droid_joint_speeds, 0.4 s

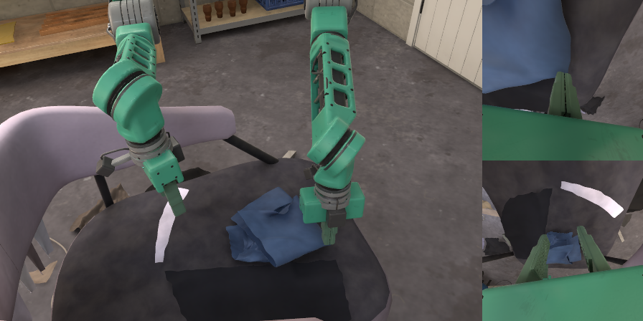R joints -7 15 21 66 139 130 24, 527 -143 623, -5 10 -99, -89 -45 0, 50. L joints -9 14 36 26 24 -86 36, 548 151 483, 6 1 -100, -2 100 0, 0. Torso joints 106. Base. Camera 1064 -16 1171, -76 1 -65, 6 100 -7

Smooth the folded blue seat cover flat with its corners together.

[0.00, 0.00, 0.00, 0.00, 0.00, 0.00, 0.00, 0.52, -0.05, -0.47, 0.36, 0.26, 0.08, -0.20, 0.12, 1.00, 0.000, 0.000, 0.000, 0.000]
